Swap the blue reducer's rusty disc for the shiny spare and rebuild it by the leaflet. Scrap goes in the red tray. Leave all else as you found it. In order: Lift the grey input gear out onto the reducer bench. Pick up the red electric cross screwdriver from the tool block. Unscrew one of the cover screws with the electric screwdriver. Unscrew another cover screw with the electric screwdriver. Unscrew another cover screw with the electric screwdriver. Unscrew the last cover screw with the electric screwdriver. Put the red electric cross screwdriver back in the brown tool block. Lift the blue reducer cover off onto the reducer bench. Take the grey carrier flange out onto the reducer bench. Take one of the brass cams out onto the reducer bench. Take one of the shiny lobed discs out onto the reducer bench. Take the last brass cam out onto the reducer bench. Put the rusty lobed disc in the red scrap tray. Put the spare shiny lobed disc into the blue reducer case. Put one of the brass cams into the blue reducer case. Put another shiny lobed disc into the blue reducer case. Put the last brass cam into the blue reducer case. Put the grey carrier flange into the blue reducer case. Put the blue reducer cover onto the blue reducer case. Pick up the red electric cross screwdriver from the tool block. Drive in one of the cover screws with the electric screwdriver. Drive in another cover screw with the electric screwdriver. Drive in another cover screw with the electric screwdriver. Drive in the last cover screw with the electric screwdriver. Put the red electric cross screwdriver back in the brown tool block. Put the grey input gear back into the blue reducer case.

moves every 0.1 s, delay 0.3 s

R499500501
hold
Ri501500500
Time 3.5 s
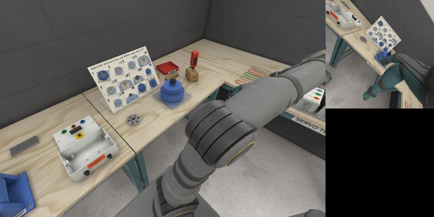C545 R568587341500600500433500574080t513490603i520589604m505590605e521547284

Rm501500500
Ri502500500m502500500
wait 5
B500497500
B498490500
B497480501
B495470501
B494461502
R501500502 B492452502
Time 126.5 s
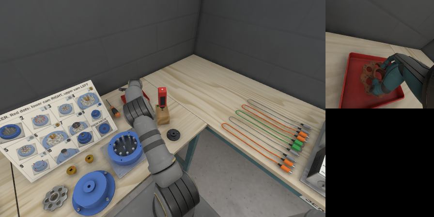C546 R455658431476597502511500599021t514516591i514561592m505538553e482586331

R501506500
hold
hold
hold
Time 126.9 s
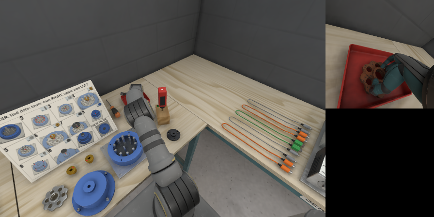C546 R455665430476597502511500599021t514516591i514561592m505538553e482589332

R500499500t500507499i501493498
Rt500501500i500499500
Rt500499500i500501500
Rt500498500i500502500
Rt500497500i500502500
Rt499497500i499503500
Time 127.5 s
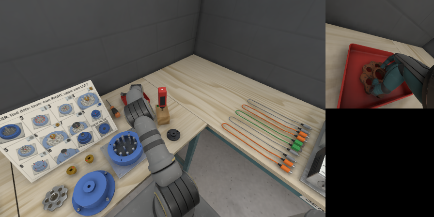C546 R455665431475597503511500599021t514516591i514561592m505538553e482590332

Rt500497500i500502500
Rt500499499i500502499m500499504
R500497500t500501499m500500505
R501493500m500500505
R500483500m500500505
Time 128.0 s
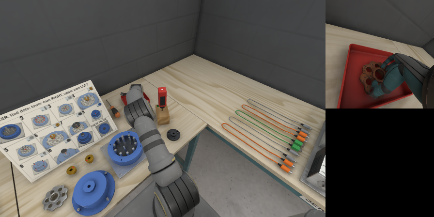C545 R455665431475597503511500599027t513512591i513565592m505538553e482589332

R500471500m500499504
R500462499m500499504
R501457499
R500462499500500500500
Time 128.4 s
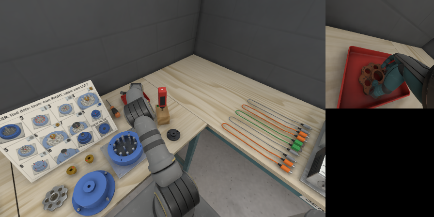C545 R455661431475597503511500599026t513513590i513566591m505537559e482588332

R500471500
R500482500
hold
hold
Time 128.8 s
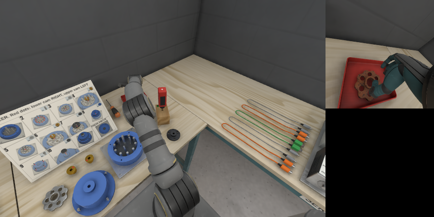C545 R455648430475597503512500599025t513513590i513566591m505536562e483582329

hold
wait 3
B493503500
B482508500
B469514500
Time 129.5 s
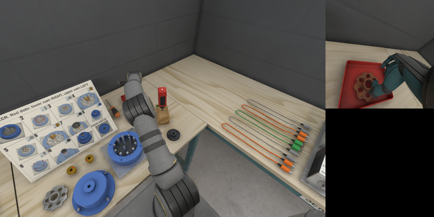C545 R455645430475597503512500599025t513513590i513566591m505536562e483581328

B457519499
B448523499
B443526499
B441527500
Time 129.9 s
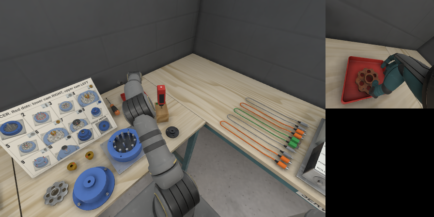C545 R457640428476597503511500599025t513513590i513566591m505536562e485575326

B442526500
B447524499
B455520499
B466515500
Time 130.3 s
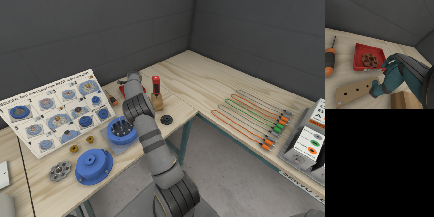C545 R455649427475597502510500599025t513513590i513566591m505536562e485585325

B479509500
hold
hold
hold
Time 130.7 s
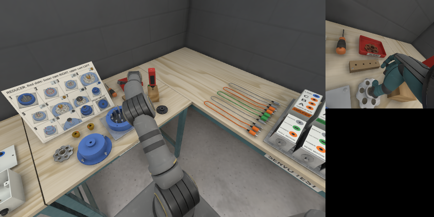C545 R454643430475597503512500599025t513513590i513566591m505536562e481580329

hold
hold
hold
R497496497
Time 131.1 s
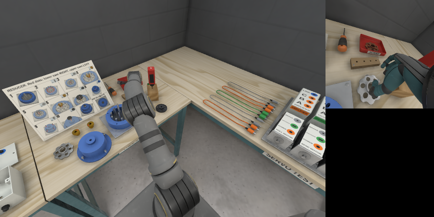C545 R454644431476597503511500599025t513513590i513566591m505536562e482580329

R494491492500499500500
R487481483500498500500
R480474474500497500500
R472469465500496500500
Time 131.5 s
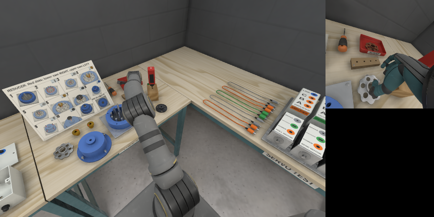C545 R453643430475597503511500599025t513513590i513566591m505536562e482580329

R467470458500495500500
R464474454500494500500
R462479452499493500500
R460485450499493500500
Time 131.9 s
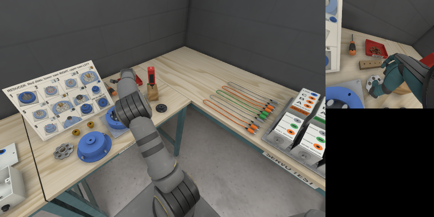C545 R446635421475597502507499600025t513513590i513566591m505536562e480573322

R460490449499493500500
R459495449499492500500
R459499449500492500500
R459504449500492500500
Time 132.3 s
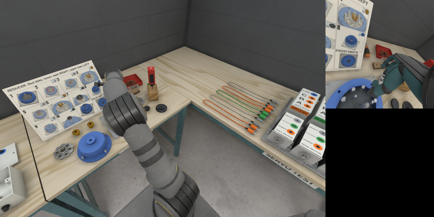C545 R433628404475597500499500600025t513513590i513566591m505536562e478564310

R459508449500492500500
R460511450499492500500
R460514450499492500500
R461517451499493500500
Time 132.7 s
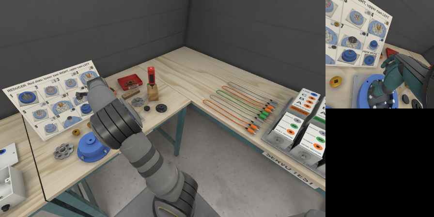C545 R419628386475597498490499600025t513513590i513566591m505536562e477560300

R461520451500493500500
R461522452500493500500
R462524452500493500500
R463526453499493500500
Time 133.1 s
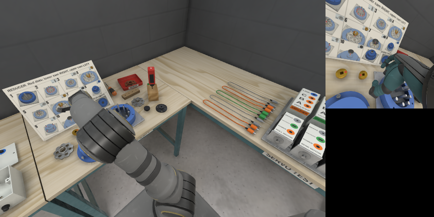C545 R405633369475597495481500598025t513513590i513566591m505536562e473560292

R464528454499494500500
R466528458500494500500
R470526463500495500500
R478521472
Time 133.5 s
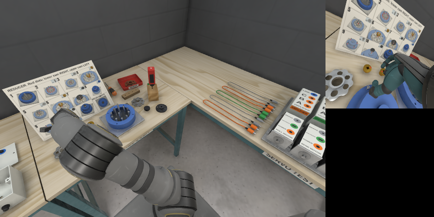C545 R392641352476597493473500596025t513513590i513566591m505536562e468563285

R486514482500498501500
R493508491
hold
hold
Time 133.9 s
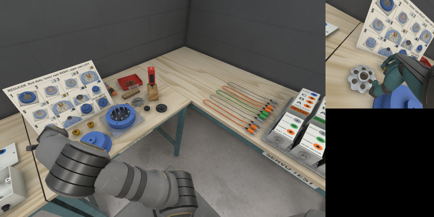C545 R380651338477597492468500595025t513513590i513566591m505536562e459570278

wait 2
R498503501
R494508502
R489516503499501500500
R486522504
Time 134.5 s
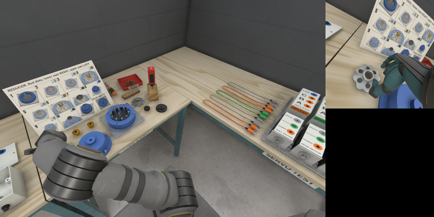C545 R381652338476597492468500595025t513513590i513566591m505536562e460571278

R488525504
R493525502
R498521501
R500516501
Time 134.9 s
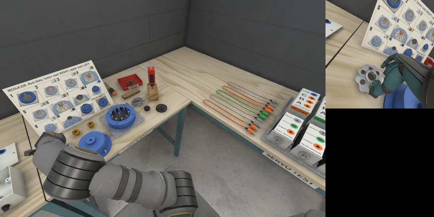C545 R377656339476597492468500595025t513513590i513566591m505536562e457575280

hold
R500504501
hold
R501500500t500502500i500497500
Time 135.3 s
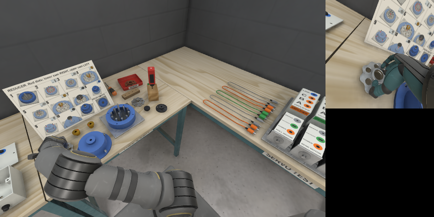C545 R373665337476597492468500595025t513513590i513566591m505536562e451581278

Rt500505500i500495500
Rt501504500
Ri500501500
Rt500499500i500498500
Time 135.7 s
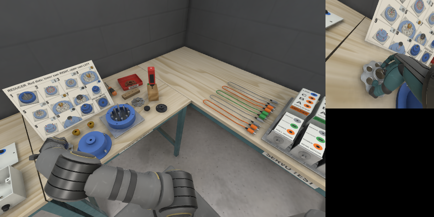C545 R373666337476597492468500595025t513513590i513566591m505536562e451581279

Rt500504499i501492498m500500498
Rt500509498i502487496m500500497
Rt501511497
Rt501513497i502487496m500500497
hold
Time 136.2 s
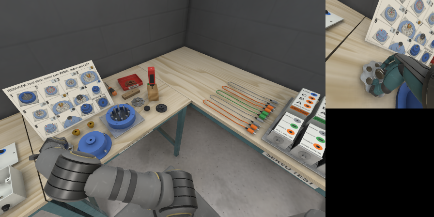C545 R375665339476597492468500595020t513516590i514562591m505536561e453581280

Ri502487495m500500497
hold
hold
R501495501m500500498
R501488501
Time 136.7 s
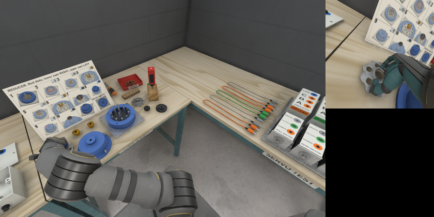C545 R375665339476597492468500595020t513516591i514562592m505537557e453581280

R502475503
R506463506500498500500m500501498
R514452512500497500500
R522448519500495500500
R531450527500495500500
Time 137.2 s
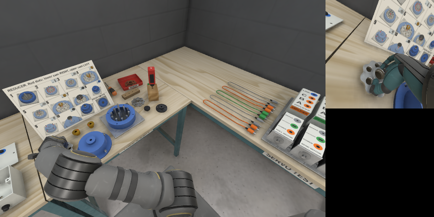C545 R374663337476597492468500595020t513516591i514562592m505537555e452579278

R537456532500494500500
R542462536500494499500
R545467538500493499500
R547472540500493500500
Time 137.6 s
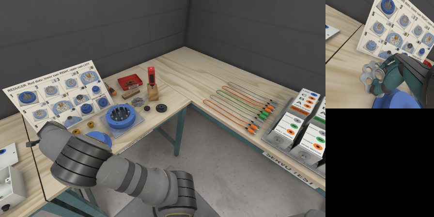C545 R380646343476597491464500593020t513516591i514562592m505538553e461568283

R548476541500493500500
R549480542500494500500
R549482542500494500500
R550486543500493500500
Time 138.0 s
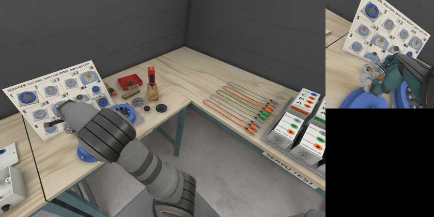C545 R397634357478597489457500590020t513516591i514562592m505538553e476559293

R551488543500493500500
R551492544500493500500
R550495543500493500500
R546500539500492500500
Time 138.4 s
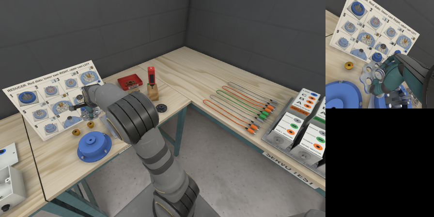C545 R413628371478597487450500587020t513516591i514562592m505538553e487555301

R541505534500493500500
R530508525500494500500
R519509516500496500500
R509507508
